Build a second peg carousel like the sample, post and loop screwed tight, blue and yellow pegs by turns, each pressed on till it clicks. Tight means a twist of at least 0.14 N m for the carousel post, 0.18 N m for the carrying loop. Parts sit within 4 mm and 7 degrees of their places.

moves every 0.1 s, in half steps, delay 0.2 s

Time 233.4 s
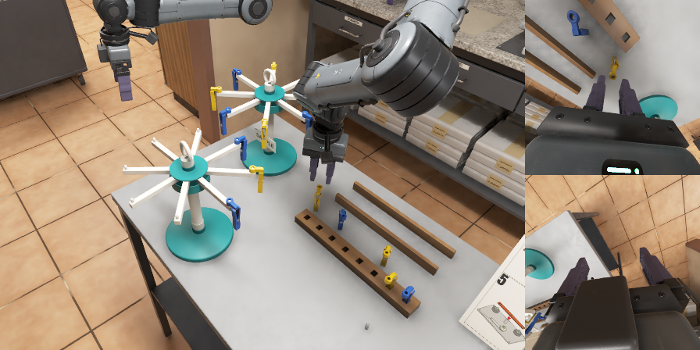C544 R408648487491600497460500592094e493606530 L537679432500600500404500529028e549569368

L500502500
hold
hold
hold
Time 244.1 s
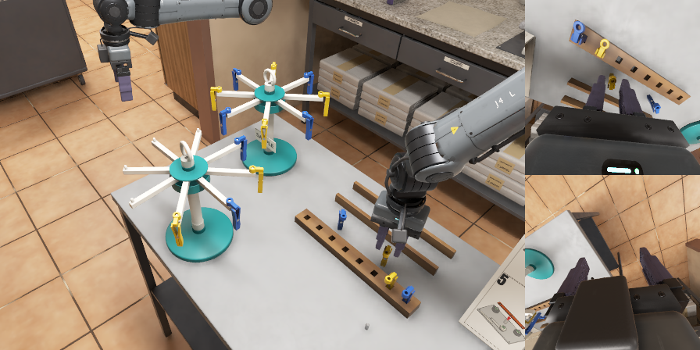C544 R408648487491600497460500592094e493606530 L567680380500600500413500550028e606548357

L498508501500498500500
L498518501501496498500
L499524502501496498500
L500524500
L502520501
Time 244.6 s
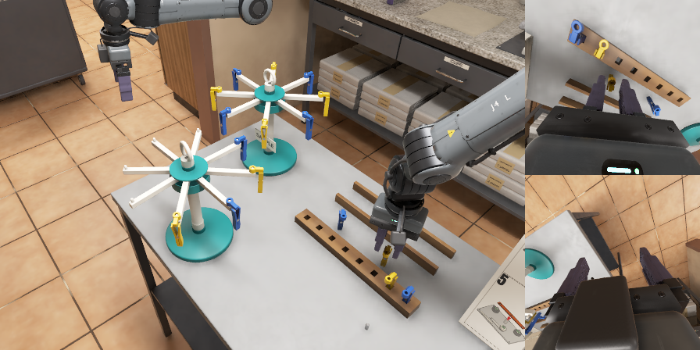C544 R408648487491600497460500592094e493606530 L567681380500600500413500549028e604550357

L501514498
hold
hold
L500500500500500500472
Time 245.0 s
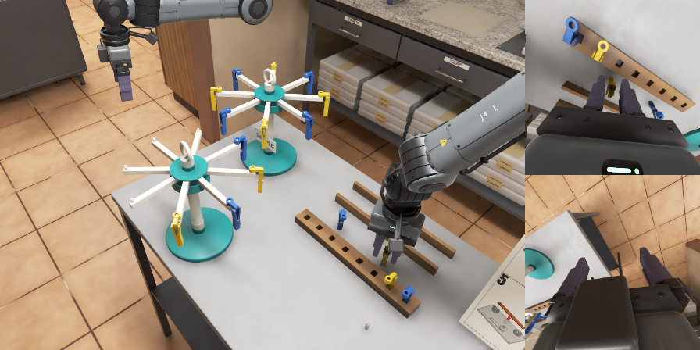C544 R408648487491600497460500592094e493606530 L567686380500600500412500548028e601552357

hold
hold
hold
hold
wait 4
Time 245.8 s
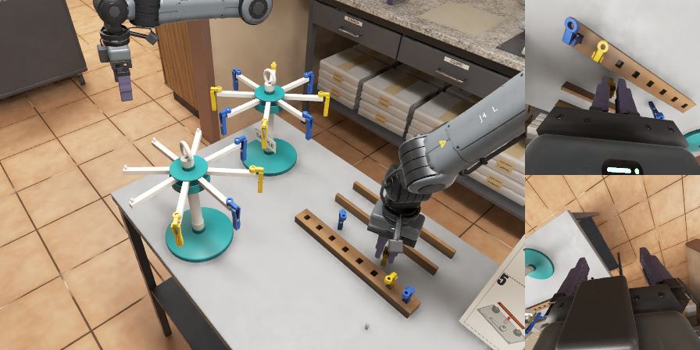C544 R408648487491600497460500592094e493606530 L567686380500600500412500548012e601552357

hold
L500492500
L500480500
L500460500
L498442501
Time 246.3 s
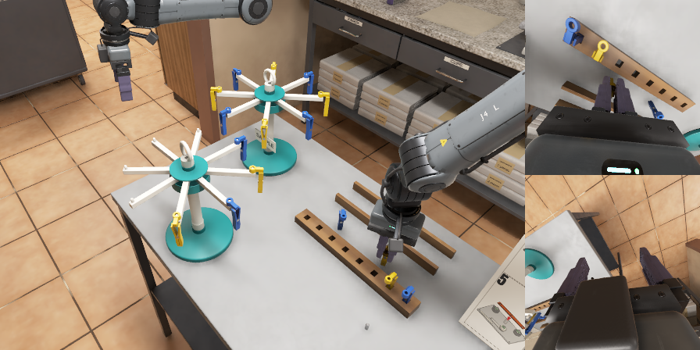C544 R408648487491600497460500592094e493606530 L567684380500600500412500548012e602551357

L489418509500496500500
L475400520500492500500
L459396533500492500500
L445402544500490500500
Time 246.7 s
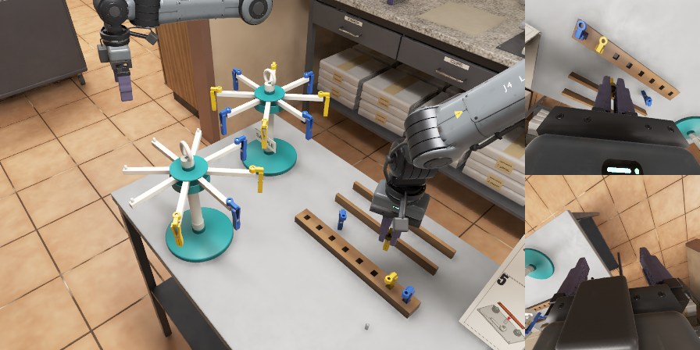C544 R408648487491600496460500592094e493606530 L565670382500600500411500546012e609545358

L433410555499490498500
L425418561499490498500
L416426564500488500500e389510479
L413432568501486498500
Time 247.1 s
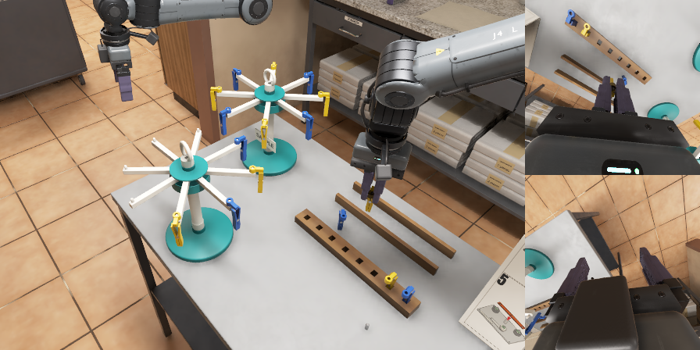C544 R408648487491600497460500592094e493606530 L550646394500600499408500539012e604543356

L408440568499488498500
L405448572498488499500e335474507
L403454573500488500500e329436526
L401458570500486500500e340418546
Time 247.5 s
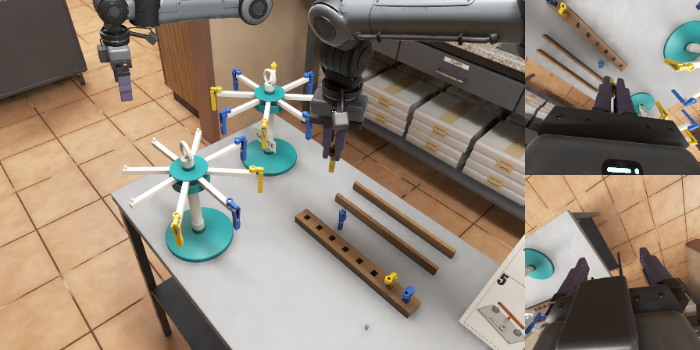C544 R408648487491600497460500592094e493606530 L530633409500600498404500530012e572542354

L399466570500486500500e359430560
L399472572500488500500e377444569
L397480571500488500500e392466574
L394488568499488502500e407486574
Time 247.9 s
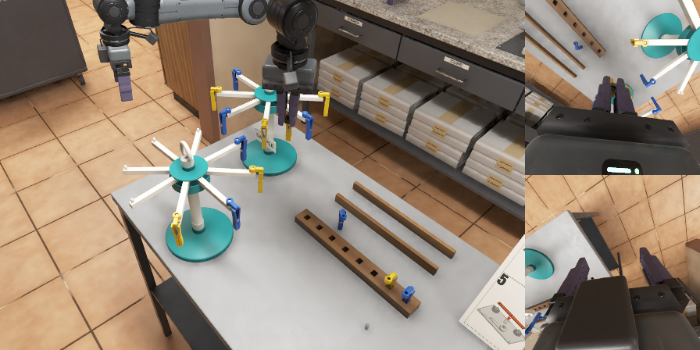C544 R408648487491600497460500592094e493606530 L508625424500600498402501520012e539526367

L392498568500488500500e412492582
L389508563500488500500e418488590
L388524552499490502500e430502585
L392542538499490502500e441528578
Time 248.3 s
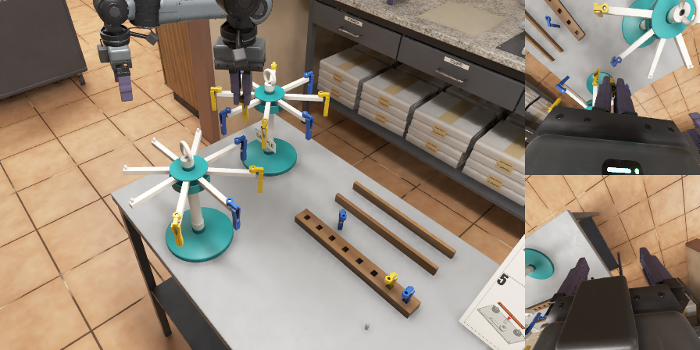C544 R408648487491600497460500592094e493606530 L484624438501600497401501511012e519523385

L415562512499490502500e461542553
L439572486499494502500e479556527
L468560476499496502500e493552502
L489540480e499532496
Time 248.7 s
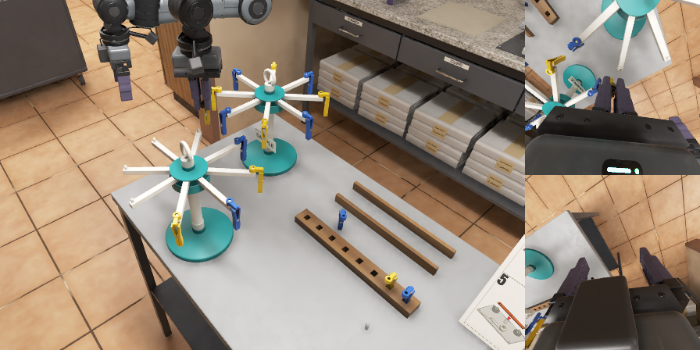C544 R408648487491600497460500592094e493607530 L465636442501600497400501504012e509532398

L500524487e501514496
L502514494
L501510498
hold
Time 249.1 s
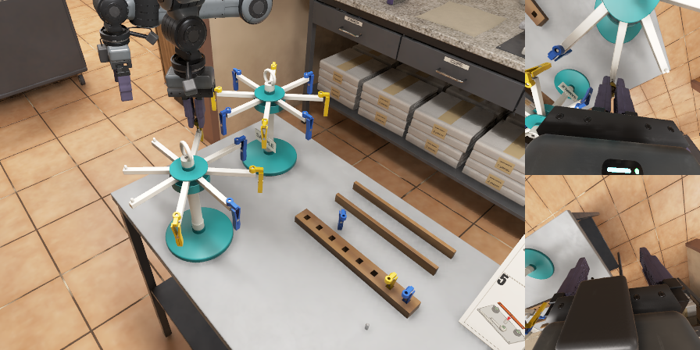C544 R408648487491600497460500592094e493606530 L463642439500600497400500503012e509536398

hold
hold
L501500498
hold
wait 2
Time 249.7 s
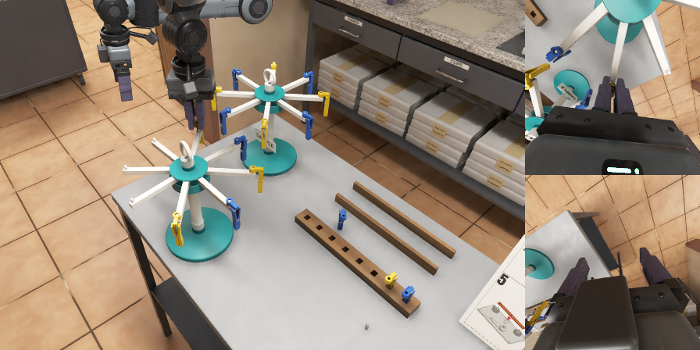C544 R408648487491600497460500592094e493606530 L463643439500600497400500503012e509537398

L500502500499498502500
L499508502
L499510502498498501500
L500510500
L500510500
